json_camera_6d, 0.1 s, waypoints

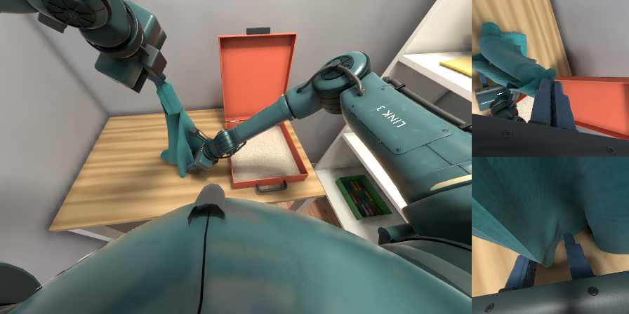R -169 22 608, -68 33 65, 19 -79 59, 34. L -172 -175 347, -8 -6 99, 45 -89 -2, 3. Base. Camera 535, 0 -60 -80
{"right": {"position": [-0.169, 0.022, 0.608], "rotation": [-0.705, -0.524, -0.478, 0.186, -0.787, 0.588], "gripper": 0.034}, "left": {"position": [-0.172, -0.175, 0.347], "rotation": [-0.891, -0.443, -0.100, 0.447, -0.895, -0.016], "gripper": 0.003}, "base": [0.000, 0.000, 0.000]}

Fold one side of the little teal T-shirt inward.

{"right": {"position": [-0.171, 0.025, 0.606], "rotation": [-0.705, -0.527, -0.474, 0.192, -0.786, 0.588], "gripper": 0.024}, "left": {"position": [-0.172, -0.175, 0.347], "rotation": [-0.892, -0.442, -0.100, 0.445, -0.895, -0.016], "gripper": 0.000}, "base": [0.000, 0.000, 0.000]}
